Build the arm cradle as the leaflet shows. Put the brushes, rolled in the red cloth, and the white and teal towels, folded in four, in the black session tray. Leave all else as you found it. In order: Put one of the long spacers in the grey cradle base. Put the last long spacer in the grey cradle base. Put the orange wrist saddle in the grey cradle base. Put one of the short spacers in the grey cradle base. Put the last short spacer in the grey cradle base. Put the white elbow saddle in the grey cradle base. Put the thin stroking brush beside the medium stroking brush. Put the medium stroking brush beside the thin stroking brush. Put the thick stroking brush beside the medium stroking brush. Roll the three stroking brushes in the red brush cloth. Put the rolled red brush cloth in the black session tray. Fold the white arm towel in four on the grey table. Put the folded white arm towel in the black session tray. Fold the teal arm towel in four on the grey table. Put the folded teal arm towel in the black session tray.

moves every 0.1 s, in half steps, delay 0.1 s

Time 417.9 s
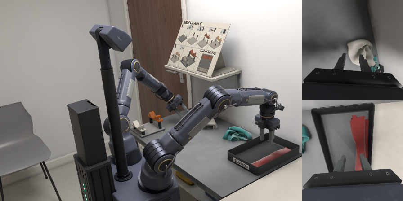C521 R618707614502600503554502416042e553627570 L532716737563577489575436486040e457620697

R469490556511498494500
R466486559511496494504
R465488557509496495500
R465490557509498495497
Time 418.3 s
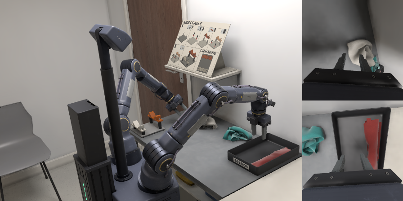C521 R611704627506599510556505418047e550624572 L532716737563577489575436486040e457620697

R468490558511498494500
R470488557511496494500
R470490559511496494508
R471490561511498494500
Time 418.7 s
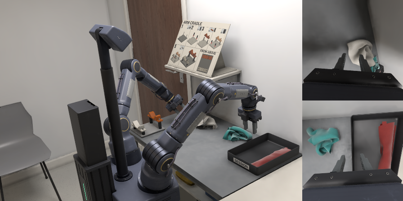C521 R604703640509598517558509419044e547622575 L532716737563577489575436486040e457620697

R472490558511498494500
R473488555509496495500
R476490545507498496500
R481492535507498496504
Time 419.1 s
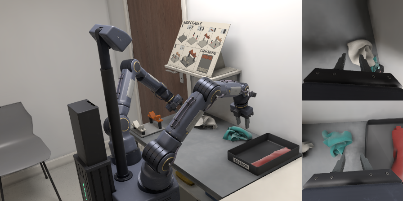C521 R598701653513596524560512421045e544621579 L532716737563577489575436487040e457620697

R486496524
R491498514504500498497
hold
hold
